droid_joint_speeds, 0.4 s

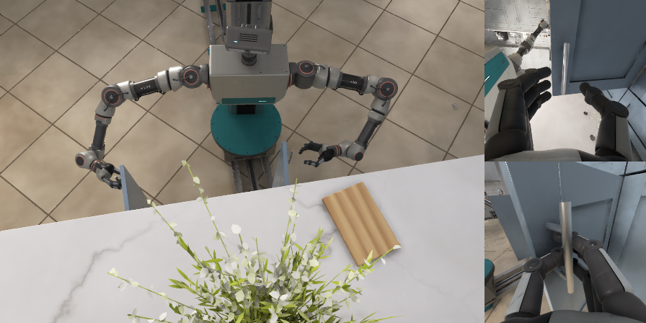R joints 53 83 -98 64 24 84 138, 509 -593 177, 55 83 0, 83 -55 1, 0, tips 0 4 140, 23 -8 142, 0 11 149, -23 -8 142. L joints 89 83 -128 110 -160 -61 131, 378 272 157, 20 -97 13, 98 21 0, 46, tips 0 33 145, 23 -30 146, 0 -31 147, -23 -31 147. Torso joints 285. Base. Camera 1136 -69 1790, -41 2 -91, 3 100 1

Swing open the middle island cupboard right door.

[0.16, -0.12, -0.23, -0.25, 0.05, 0.19, 0.03, 1.00, 0.000, 0.000, 0.000, 0.000, 0.000, 0.000, 0.000, 0.000, 0.000, 0.000, 0.000, 0.000, -0.01, -0.01, 0.00, -0.01, 0.01, -0.01, -0.02, 0.63, 0.000, 0.000, 0.000, 0.000, 0.000, 0.000, 0.000, 0.000, 0.000, 0.000, 0.000, 0.000, 0.005, 0.000, 0.000, 0.000]
